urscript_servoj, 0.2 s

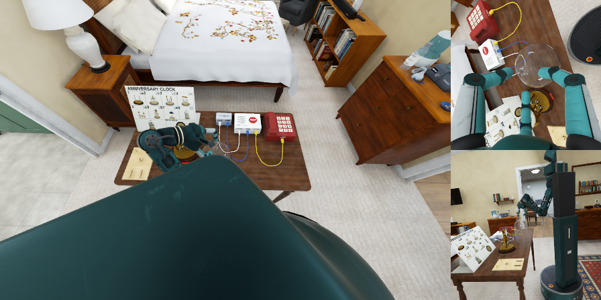R joints -107 27 110 -84 -112 -134, 144 389 329, 49 5 -87, -86 -8 -50, 52, tips 0 -35 152, 30 17 152, -29 17 153. Torso joints 762. Base. Head 64 60. Camera 59 60 860, 22 45 -87, 90 -44 0
servoj([-1.8616, 0.4644, 1.9266, -1.4605, -1.9579, -2.3312])
rq_move(166)
set_thumb([0.000, -0.035, 0.152])
set_index([0.030, 0.017, 0.152])
set_middle([-0.029, 0.017, 0.153])
set_torso([0.762])
set_base([0.000, 0.000, 0.0000])
set_head([1.1180, 1.0478])

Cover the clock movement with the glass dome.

servoj([-1.8580, 0.4617, 1.9273, -1.4690, -1.9605, -2.3297])
set_base([0.000, 0.000, 0.0001])
